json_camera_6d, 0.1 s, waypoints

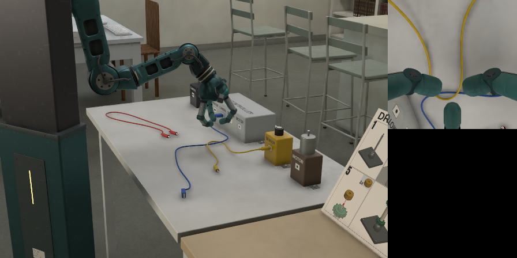R 69 -16 1772, 9 91 41, -96 -3 28, 25, tips 0 -21 136, 18 10 137, -18 10 137. Base. Camera 1538, 0 -94 -34
{"arm": {"position": [0.069, -0.016, 1.772], "rotation": [-0.268, 0.421, -0.867, -0.959, -0.029, 0.282], "gripper": 0.025, "thumb": [0.000, -0.021, 0.136], "index": [0.018, 0.010, 0.137], "middle": [-0.018, 0.010, 0.137]}, "base": [0.000, 0.000, 0.000]}

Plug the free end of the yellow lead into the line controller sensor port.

{"arm": {"position": [0.064, -0.012, 1.769], "rotation": [-0.402, 0.441, -0.803, -0.912, -0.118, 0.392], "gripper": 0.025, "thumb": [0.000, -0.021, 0.136], "index": [0.018, 0.010, 0.137], "middle": [-0.018, 0.010, 0.137]}, "base": [0.000, 0.000, 0.000]}
